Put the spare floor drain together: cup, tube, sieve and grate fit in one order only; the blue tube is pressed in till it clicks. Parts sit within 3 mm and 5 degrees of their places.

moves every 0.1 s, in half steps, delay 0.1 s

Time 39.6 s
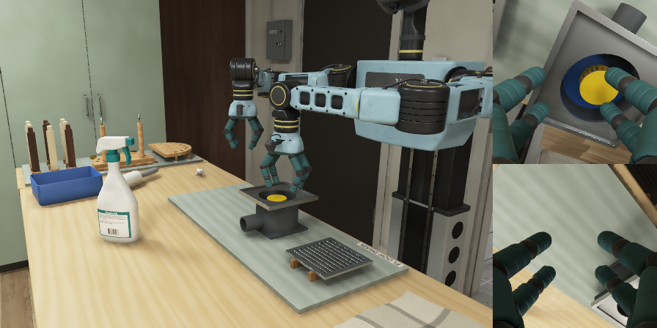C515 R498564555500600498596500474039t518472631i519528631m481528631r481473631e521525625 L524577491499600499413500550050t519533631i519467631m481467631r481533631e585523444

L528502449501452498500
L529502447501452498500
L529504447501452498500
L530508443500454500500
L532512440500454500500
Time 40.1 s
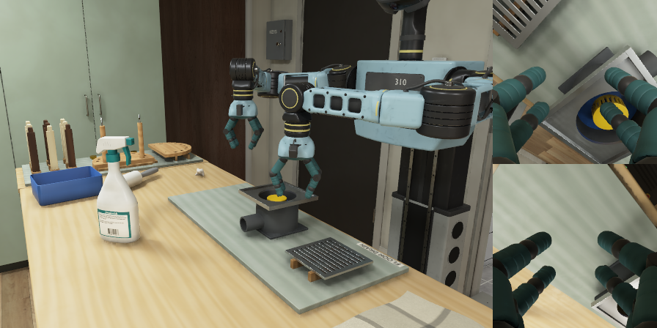C515 R498564555500600498596500474039t518472631i519528631m481528631r481473631e521525625 L530578480499600500401500517050t519533631i519467631m481467631r481533631e592524436

L533520436498454499500
L535528430499452497500
L537532427501452498500
L539534423500452500500
L538534425500454500500
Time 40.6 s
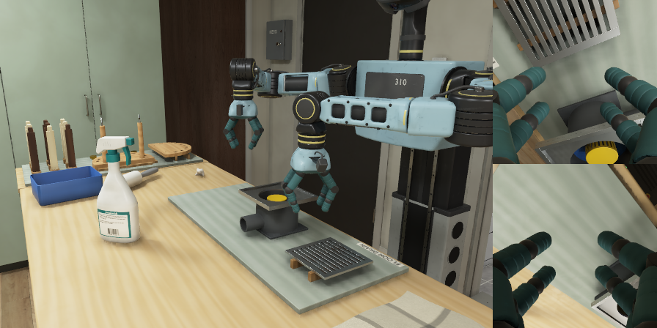C515 R498564555500600498596500474039t518472631i519528631m481528631r481473631e521525625 L535582468500600499401500486050t519533631i519467631m481467631r481533631e603526428

L534532430500456500500e549504475
L530530439500460500500
L525526450498468499500
L519518465498478499500
L512510481
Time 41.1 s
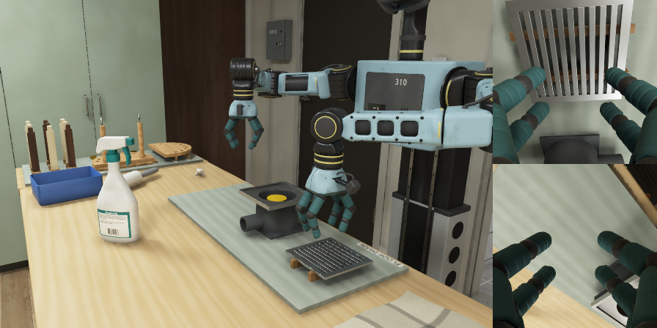C515 R498564555500600498596500474039t518472631i519528631m481528631r481473631e521525625 L542589454500600500411500455050t519533631i519467631m481467631r481533631e613528423

hold
hold
hold
L502520501i500501500
L502538501t500496500i500507499m500506500r500494500
L502550501t500497500i500503500m500503501r500497500
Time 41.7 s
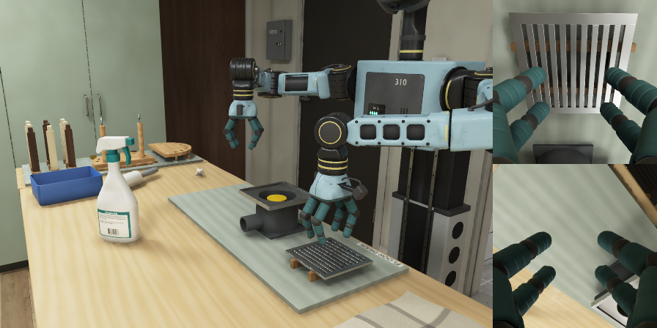C515 R498564555500600498596500474039t518472631i519528631m481528631r481473631e521525625 L543591450500600499414500448050t519533631i519467631m481467631r481533631e615528422

L502548501t500495499i500508499m500508499r500492499
L502538501t500499500i500499500m500500501r500500501
L504528502m500499500r500501500
hold
hold
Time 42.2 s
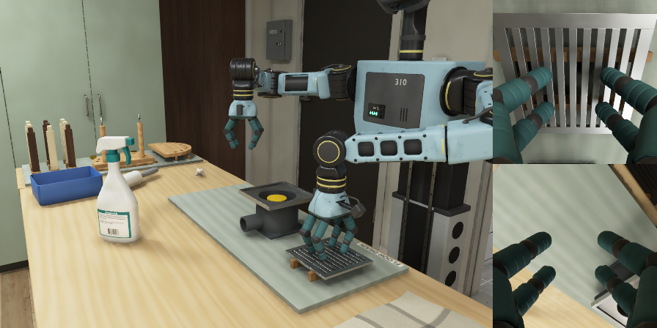C515 R498564555500600498596500474039t518472631i519528631m481528631r481473631e521525625 L543600450501600499414500448041t519529631i519472631m481472631r481528631e614532423

hold
L501504503t500495500i500505500m500505500r500496500
L503504503
Lt500495500m500505500r500495500
Lt500495500i500499500m500500499r500496500
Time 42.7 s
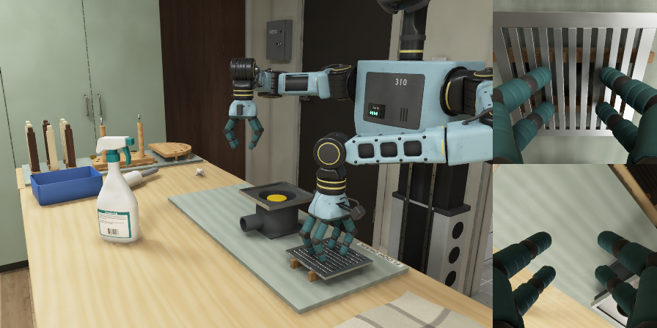C515 R498564555500600498596500474039t518472631i519528631m481528631r481473631e521525625 L543601450500600499414499449039t519528631i519473631m481473631r481527631e614532423

Lt500496500i500499500m500499500r500496500
Lt500493498i500512497m500512497r500489497
Lt500485495i500525492m500525492r500478492
Lt500479492i500534486m500534486r500469486
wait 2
L503484503500508500500
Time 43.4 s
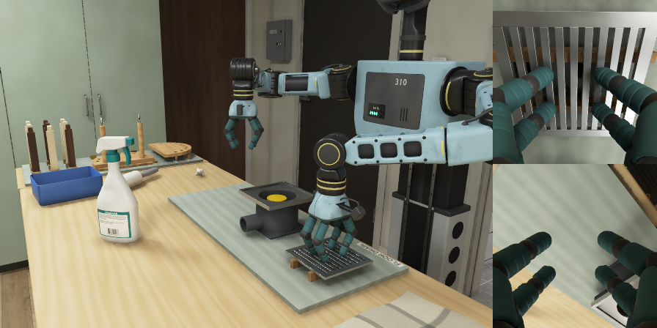C515 R498564555500600498596500474039t518472631i519528631m481528631r481473631e521525625 L543602451500600499414500449034t519524631i519474631m481474631r481524631e614532423

L501464507502518501500
L498446516502530501500
L493436527502540501500
L488432534502546501500
L485432535502548501500
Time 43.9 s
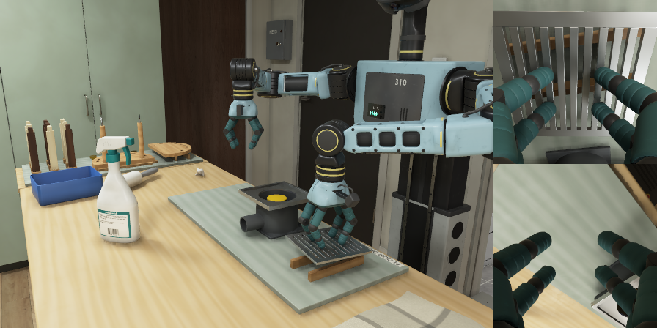C515 R498564554500600498596500474039t518472631i519528631m481528631r481473631e521525625 L543595453500600500408500462034t519524631i519474631m481474631r481524631e614530423

L485436535502548501500
L486442538501548503500
L484448543501548503500
L482456549502548501500
L480466554502548501500
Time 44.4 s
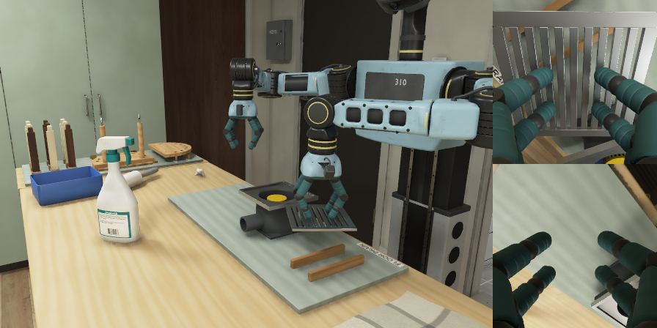C515 R498564555500600498596500474039t518472631i519528631m481528631r481473631e521525625 L539582462499600501400499500034t519524631i519474631m481474631r481524631e609526425

L475474559502548501500
L474484563502548501500
L472490566504546502500
L472494568503546503500
L473494571503548503500
